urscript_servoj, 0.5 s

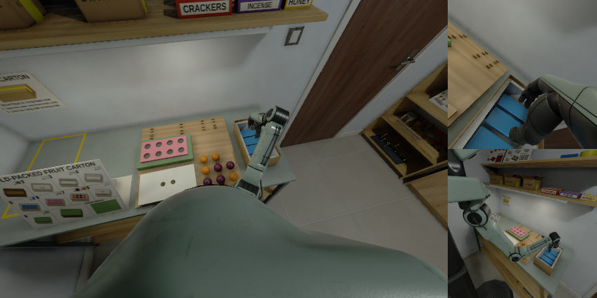R joints 38 26 98 23 -93 -32, 611 -298 142, 1 -1 -100, 100 3 1, 62, tips 20 16 149, 30 96 150, 8 97 150, -13 48 80. Torso joints 626. Base. Head -12 57. Camera 98 -14 813, 53 -11 -84, -20 -98 0
servoj([0.6663, 0.4548, 1.7073, 0.3978, -1.6233, -0.5670])
rq_move(118)
set_thumb([0.020, 0.016, 0.149])
set_index([0.030, 0.096, 0.150])
set_middle([0.008, 0.097, 0.150])
set_ring([-0.013, 0.048, 0.080])
set_torso([0.626])
set_base([0.000, 0.000, 0.0000])
set_head([-0.2027, 0.9995])

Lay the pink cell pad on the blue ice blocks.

servoj([0.6610, 0.4679, 1.7318, 0.3956, -1.6627, -0.5477])
set_thumb([0.019, 0.016, 0.149])
set_index([0.030, 0.097, 0.150])
set_base([0.000, 0.000, 0.0001])
set_head([-0.2047, 0.9992])
